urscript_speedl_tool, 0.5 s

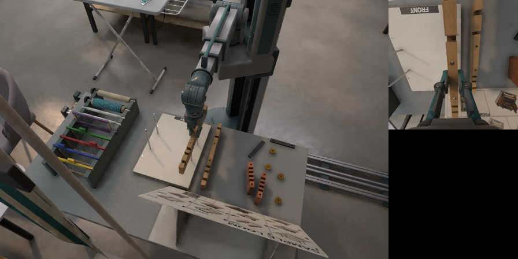R -5 945 675, 0 100 0, 95 0 -32, 17. Base. Camera 1109, -1 81 59, 100 1 0

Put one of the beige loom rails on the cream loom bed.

speedl(in_tool([-0.002, 0.002, 0.145, 0.00, 0.00, 0.00]), a=5)
rq_move(255)
set_base([0.000, 0.000, 0.000])
